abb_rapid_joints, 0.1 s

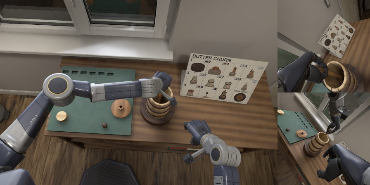R joints 99 79 -94 107 97 -56 -31, 396 -361 353, 1 0 -100, 83 56 1, 29, tips 15 17 124, 15 77 125, 6 44 74, -10 40 66, -21 39 59. L joints -21 85 -100 44 63 -53 54, 584 -210 330, 3 1 -100, -92 40 -2, 2, tips 14 -37 124, 23 -49 125, 6 -58 125, -10 -43 56, -21 -42 51. Torso joints 796. Base. Camera 187 -196 1195, 37 10 -92, 26 -97 0
T_ROB_R: MoveAbsJ [99.4,79.4,-94.4,107.4,96.6,-55.7,-31.2], vmax, fine, tool0;
T_ROB_R: g_MoveTo 28.6;
T_ROB_R: Set_thumb [15.4,16.6,123.8];
T_ROB_R: Set_index [15.2,77.0,125.2];
T_ROB_R: Set_middle [6.4,43.5,74.4];
T_ROB_R: Set_ring [-9.9,40.2,66.0];
T_ROB_R: Set_little [-21.5,39.0,59.3];
T_ROB_L: MoveAbsJ [-20.6,84.9,-100.2,43.5,62.6,-53.3,53.6], vmax, fine, tool0;
T_ROB_L: g_MoveTo 1.9;
T_ROB_L: Set_thumb [14.5,-36.6,123.6];
T_ROB_L: Set_index [23.0,-48.7,124.5];
T_ROB_L: Set_middle [6.4,-58.3,125.3];
T_ROB_L: Set_ring [-9.9,-42.5,56.2];
T_ROB_L: Set_little [-21.5,-41.5,51.0];
Set_torso [795.8];
Set_base [0.0,0.0,0.0];

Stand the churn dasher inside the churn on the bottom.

T_ROB_R: MoveAbsJ [99.3,79.4,-94.4,107.3,96.6,-55.7,-31.2], vmax, fine, tool0;
T_ROB_R: g_MoveTo 28.7;
T_ROB_R: Set_thumb [15.5,16.4,123.8];
T_ROB_R: Set_index [15.2,76.9,125.2];
T_ROB_R: Set_middle [6.4,43.6,73.9];
T_ROB_R: Set_ring [-10.0,40.3,66.1];
T_ROB_R: Set_little [-21.3,39.0,59.3];
T_ROB_L: MoveAbsJ [-20.8,84.7,-100.1,43.1,62.6,-53.2,53.4], vmax, fine, tool0;
T_ROB_L: g_MoveTo 0.0;
T_ROB_L: Set_thumb [14.5,-38.6,122.6];
T_ROB_L: Set_index [22.9,-48.6,124.5];
T_ROB_L: Set_middle [6.4,-56.3,124.3];
T_ROB_L: Set_ring [-10.0,-42.7,55.9];
T_ROB_L: Set_little [-20.6,-40.8,51.8];
Set_base [-0.1,0.1,0.0];
